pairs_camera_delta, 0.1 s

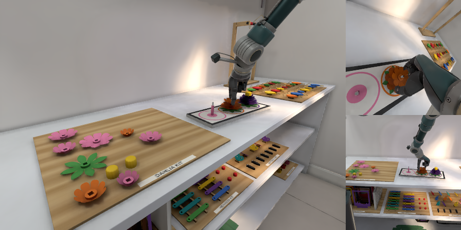R 248 -66 749, -1 94 34, 18 -34 92, 36, tips 15 10 124, 15 80 125, 6 44 69, -10 41 61, -21 40 55. Base. Camera 261, -2 -94 -35

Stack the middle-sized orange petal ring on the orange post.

position x=+0 y=+4 z=+1 grip=-15 thumb thumb_x=+1 thumb_y=+4 thumb_z=+0 index index_x=+1 index_y=-4 index_z=+0 middle middle_x=+0 middle_y=+0 middle_z=+0 ring ring_x=+0 ring_y=+0 ring_z=+0 little little_x=+0 little_y=+0 little_z=+0 | base forward=+0 left=+0 turn_left=+0.0
